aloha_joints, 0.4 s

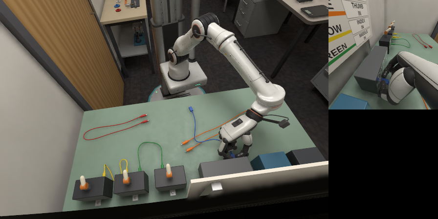R joints -15 33 77 -75 83 125, 796 -1 43, 55 -11 -82, -22 -98 -1, 1, tips 22 51 155, 26 82 159, 9 64 89, -14 61 79, -32 60 72. Torso joints 287. Base. Camera 927 -282 748, -56 8 -82, 27 96 -9
[-0.261, 0.581, 1.336, -1.314, 1.444, 2.174, 0.01, 0.022, 0.051, 0.155, 0.026, 0.082, 0.159, 0.009, 0.064, 0.089, -0.014, 0.061, 0.079, -0.032, 0.060, 0.072, 0.287, 0.000, 0.000, 0.000]

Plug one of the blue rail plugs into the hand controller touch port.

[-0.262, 0.575, 1.347, -1.314, 1.437, 2.180, 0.00, 0.026, 0.069, 0.146, 0.029, 0.061, 0.147, 0.009, 0.065, 0.089, -0.015, 0.062, 0.079, -0.032, 0.060, 0.071, 0.287, 0.000, 0.000, 0.000]
